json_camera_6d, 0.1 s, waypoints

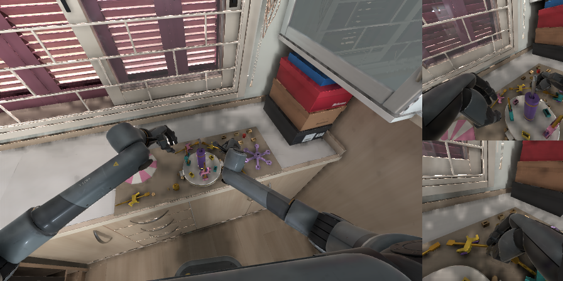R 58 44 855, -44 27 86, 61 -62 50, 0, tips 17 39 123, 24 54 124, 6 53 126, -13 40 63. L -150 21 669, 38 57 72, 4 77 -63, 22, tips 16 -28 124, 25 -66 124, 6 -66 125, -13 -40 67. Base. Camera 731, 0 -63 -78
{"right": {"position": [0.058, 0.044, 0.855], "rotation": [-0.664, -0.740, -0.107, 0.607, -0.617, 0.501], "gripper": 0.000, "thumb": [0.017, 0.039, 0.123], "index": [0.024, 0.054, 0.124], "middle": [0.006, 0.053, 0.126], "ring": [-0.013, 0.040, 0.063]}, "left": {"position": [-0.150, 0.021, 0.669], "rotation": [0.924, -0.272, -0.270, 0.042, 0.772, -0.634], "gripper": 0.022, "thumb": [0.016, -0.028, 0.124], "index": [0.025, -0.066, 0.124], "middle": [0.006, -0.066, 0.125], "ring": [-0.013, -0.040, 0.067]}, "base": [0.000, 0.000, 0.000]}

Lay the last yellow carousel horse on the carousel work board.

{"right": {"position": [0.059, 0.051, 0.863], "rotation": [-0.671, -0.736, -0.090, 0.606, -0.615, 0.504], "gripper": 0.000, "thumb": [0.017, 0.040, 0.123], "index": [0.024, 0.054, 0.123], "middle": [0.006, 0.053, 0.125], "ring": [-0.013, 0.040, 0.062]}, "left": {"position": [-0.126, 0.010, 0.681], "rotation": [0.928, -0.252, -0.276, 0.025, 0.778, -0.627], "gripper": 0.023, "thumb": [0.016, -0.027, 0.124], "index": [0.025, -0.065, 0.125], "middle": [0.006, -0.067, 0.124], "ring": [-0.013, -0.040, 0.067]}, "base": [0.000, 0.000, 0.001]}
